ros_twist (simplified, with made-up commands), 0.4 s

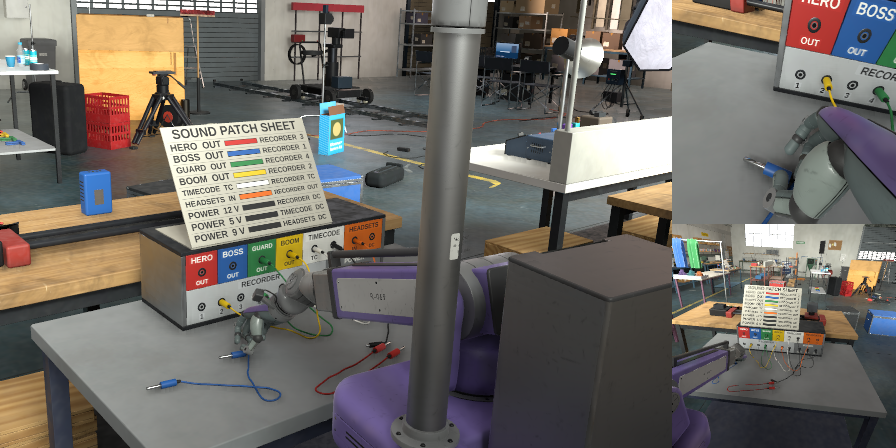R 679 107 18, 3 46 -89, 100 -7 0, 7, tips 17 29 104, 18 67 105, 7 36 87, -8 31 78, -18 32 70. Base. Camera -695 729 751, 81 -51 -28, -52 -85 4

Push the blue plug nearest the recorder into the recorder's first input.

twist: {linear: {x: 0.002, y: -0.003, z: -0.004}, angular: {x: 0.00, y: 0.00, z: 0.00}}
gripper: {position: 0.007}
thumb: {thumb_x: 0.000, thumb_y: 0.000, thumb_z: 0.000}
index: {index_x: 0.000, index_y: 0.000, index_z: 0.000}
middle: {middle_x: 0.000, middle_y: 0.000, middle_z: 0.000}
ring: {ring_x: 0.000, ring_y: 0.000, ring_z: 0.000}
little: {little_x: 0.000, little_y: 0.000, little_z: 0.000}
cmd_vel: {linear: {x: 0.000, y: 0.000}, angular: {z: 0.000}}
